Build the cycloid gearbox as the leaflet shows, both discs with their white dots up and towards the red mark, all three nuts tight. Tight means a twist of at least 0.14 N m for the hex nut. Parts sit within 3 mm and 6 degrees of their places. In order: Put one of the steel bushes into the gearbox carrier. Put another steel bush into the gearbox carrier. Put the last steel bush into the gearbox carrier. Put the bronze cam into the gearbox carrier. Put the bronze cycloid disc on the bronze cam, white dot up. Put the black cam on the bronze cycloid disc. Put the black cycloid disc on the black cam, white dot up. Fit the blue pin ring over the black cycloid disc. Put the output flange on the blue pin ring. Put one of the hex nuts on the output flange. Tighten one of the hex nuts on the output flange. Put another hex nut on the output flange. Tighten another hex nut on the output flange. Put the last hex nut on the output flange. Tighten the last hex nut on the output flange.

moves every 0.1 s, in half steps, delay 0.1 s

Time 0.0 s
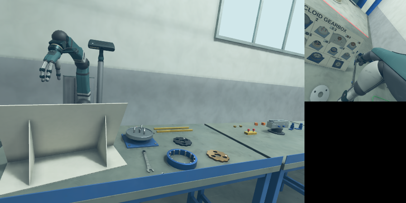C510 R378517444501600500508500400096t515488623i521606624m504606625e364495556

hold
Rm500498500
Ri498500500m500481499
Ri496500500m500456485
Ri495500500m501446462
Rm502460457
Ri498500500m502484470
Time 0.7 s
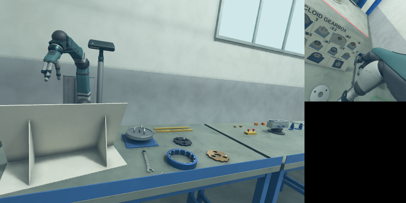C510 R378517444501600500508500400075t515488623i517605624m505552598e364495556

Rm501496488
Rm500499494
Rm500500495
hold
hold
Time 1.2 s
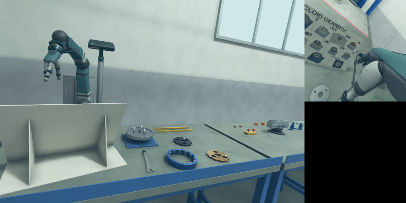C510 R378517444501600500508500400072t515488623i516605624m506544575e364495556

Re499490504
R500502500
Re500482506
Re498476507
Re499472509
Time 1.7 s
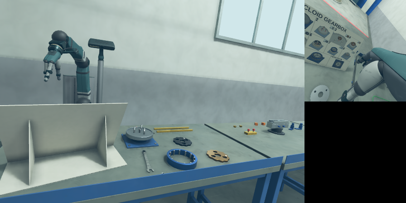C510 R379518444501600500508500400072t515488623i516606624m506544574e364492557

Re499472509
Re499468509
Re499466509
Re500464506
Re500462506
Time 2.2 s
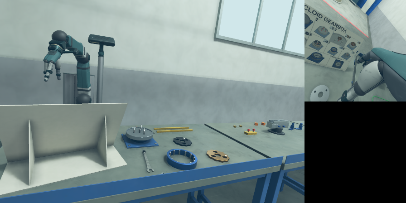C510 R378518444501600500508500400072t515488623i516606624m506544574e363484559

Re500460506
Re500460506
Re499460504
Re499460504
Re501460502
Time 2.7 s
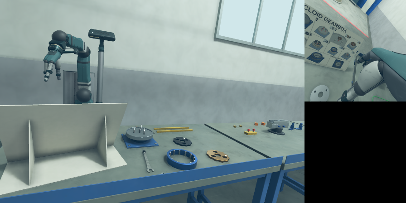C510 R378518444501600500508500400072t515488623i516606624m506544574e363473561

Re501460502
Re500460500
Re500460500
Re499460498
Re501460497
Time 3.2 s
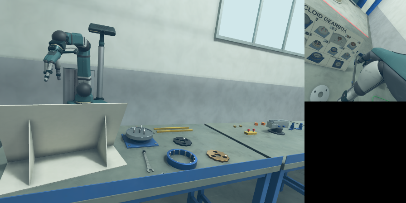C510 R378518444501600500508500400072t515488623i516606624m506544574e363462561

Re501460496
Re501460496
Re501460496
Re500460494
Re502460493
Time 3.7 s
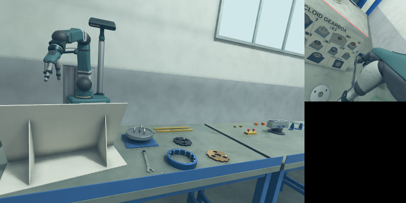C510 R378518444501600500508500400072t515488623i516606624m506544574e363451560

R500500500e501464491
Re500470494
Re501478496
R500498500e501482496
Re501486497
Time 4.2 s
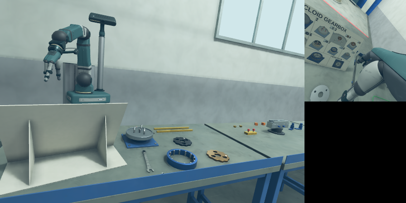C510 R379518444501600500508500400072t515488623i516606624m506544574e364442558

R500498500
Re500492500
hold
hold
hold
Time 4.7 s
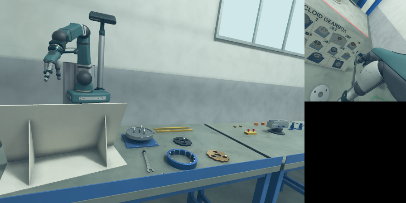C510 R379518444501600500508500400072t515488623i516606624m506544574e364439557

hold
R515516508500496500500t500510501i500490501
R535536518500492500500t500512501i500489501
R558560527500486500500t500514501i500486501
R575576534500482500500t500512500i500487500
R583586540500478500500t500512500i500487500
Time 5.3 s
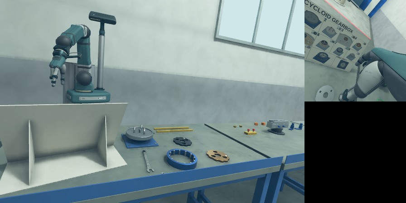C510 R385525448501600500514500401053t515500624i516593625m506544574e364439557

R587588541500478500500t500512500i500488500
R587586541500478500500t500511500i500488500
R590588542500478500500t500510500i500488500
R590588542500478500500t500509500i500495500
R590588542500478500500t500508500i500496500
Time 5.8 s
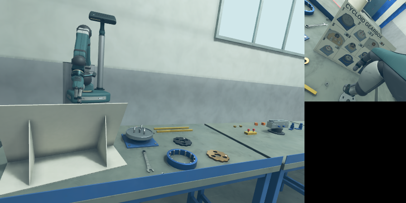C510 R407549458500600500534500406025t515518625i516573625m506544574e370441549

R590588544499478498500t500501499i500495499
R590588544499478498500t500503500i499498500
R588586542500478500500t500503499i500497499
R583580540500478500500t500502500i500501500
R566562533499484498500t500502500i500497500
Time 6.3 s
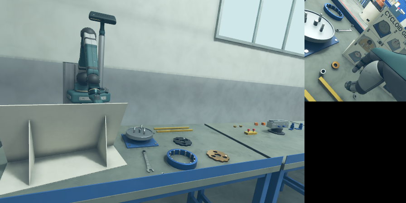C510 R430573469500600500553500415016t515525624i515568625m506544574e384449535

R546542523499490498500t500498501i500502501
R525520513t500503500i500497500
Rt500499500i500501500
hold
Rt500499500
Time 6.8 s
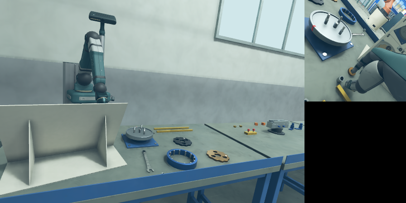C510 R440583474500600500561500420013t515526624i516567625m506544574e392454530

R500502500
R503514501504510494500
R503530503508520487500
R504542505510524484500
R503546503508522485500
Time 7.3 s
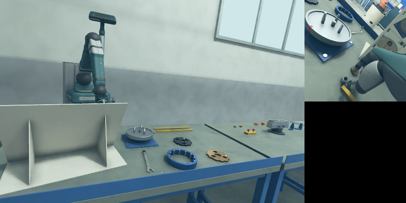C510 R441587475507600504552500415015t515525624i516568625m506544574e394456528

R503540501505512490500
R500530500501504497500
hold
R498504501t499500500
hold
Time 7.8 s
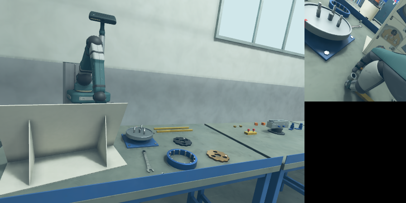C510 R441595476512599506545500411015t516526624i516568625m506544574e398462523

hold
Rt499504500i500496500
hold
Rt499504500i500496500
Rt499504500i500495500
Rt498504500
Rt498505500i500495500
